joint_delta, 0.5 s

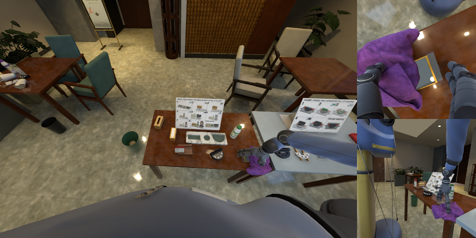R joints 47 74 -91 104 -48 -19 48, 483 -544 787, 2 4 -100, 43 90 5, 152, tips 0 -90 176, 15 88 178, -15 88 178. Torso joints 935. Base. Camera 127 -3 1742, 60 5 -80, 8 -100 0

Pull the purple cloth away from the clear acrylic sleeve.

R483522504496562558464489t500511504i500501500m500501500 B500500500
